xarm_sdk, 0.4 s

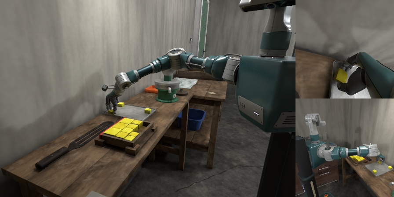R 635 -467 27, 2 -1 -100, 62 -78 2, 31, tips 15 20 125, 24 66 126, 7 68 125, -10 40 64, -21 39 57. Base. Camera 479 551 418, -6 -95 -30, -100 6 0
arm.set_servo_cartesian([634.8, -467.2, 26.6, 178.9, -0.4, 38.4])
arm.set_gripper_position(278)
arm.move_thumb(14.8, 20.4, 124.7)
arm.move_index(24.0, 65.8, 126.4)
arm.move_middle(6.7, 67.9, 125.2)
arm.move_ring(-10.0, 40.0, 63.5)
arm.move_little(-21.5, 39.1, 57.5)
base.move(0.0, 0.0, 0.0)

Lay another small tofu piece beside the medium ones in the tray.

arm.set_servo_cartesian([631.3, -461.1, 56.1, 179.0, -0.3, 36.9])
arm.set_gripper_position(145)
arm.move_thumb(15.6, 26.4, 123.5)
arm.move_index(23.3, 60.9, 125.4)
arm.move_middle(5.7, 65.8, 125.1)
arm.move_ring(-10.0, 41.0, 60.8)
arm.move_little(-21.0, 40.1, 54.7)
